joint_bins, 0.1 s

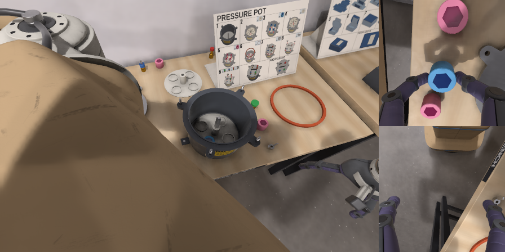R joints 93 5 -97 81 -84 3 76, 398 -93 128, 0 0 -100, 0 100 0, 126, tips 0 -74 146, 0 74 147. L joints 87 141 -118 81 -60 8 -156, -138 659 47, -1 0 -100, 99 -14 0, 36, tips 0 27 145, 0 -25 146. Torso joints 512. Base. Head 55 60. Camera 56 58 584, 29 41 -87, 82 -57 0

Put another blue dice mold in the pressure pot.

126 128 126 126 130 126 127 255 128 128 128 128 128 128 121 122 129 134 133 130 139 42 128 128 128 128 128 128 133 128 128 128 128 128
